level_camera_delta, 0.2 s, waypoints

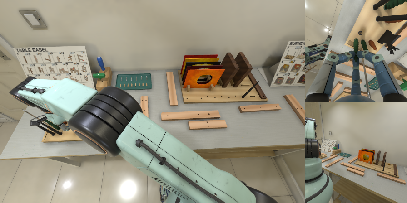R -377 582 255, 2 100 1, -5 -1 100, 6, tips 0 -11 146, 9 5 146, -10 5 146. Base. Camera 742, 0 84 55, 100 0 0

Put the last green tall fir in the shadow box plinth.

R501502499500500500494t500514492i482491488m519490487 B500500500
